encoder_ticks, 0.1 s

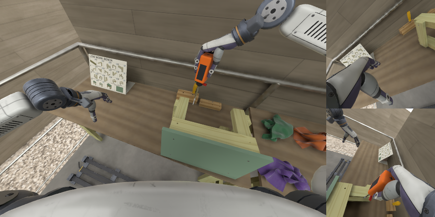R joints 110 56 -92 102 118 -63 -3, 517 -161 510, -14 15 -98, 61 79 3, 37, tips 14 18 128, 21 71 128, 2 70 130, -10 43 56, -22 41 51. L joints 29 79 -29 133 63 -67 37, 445 291 347, 0 0 -100, -97 26 0, 96, tips 15 13 123, 21 -106 124, 4 -106 126, -12 -107 121, -28 -105 102. Torso joints 819. Base. Head 0 52. Camera 126 0 764, 62 0 -79, 0 -100 0
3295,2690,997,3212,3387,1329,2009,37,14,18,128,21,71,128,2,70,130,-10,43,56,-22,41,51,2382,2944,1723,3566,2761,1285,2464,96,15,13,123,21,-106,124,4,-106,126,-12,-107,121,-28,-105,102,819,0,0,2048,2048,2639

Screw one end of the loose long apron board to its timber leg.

3277,2667,1029,3262,3451,1322,1949,22,14,36,126,21,62,127,3,59,127,-11,43,56,-22,41,51,2379,2945,1723,3566,2760,1288,2465,96,15,13,123,21,-106,124,4,-106,126,-12,-107,122,-28,-105,102,821,0,0,2048,2046,2639
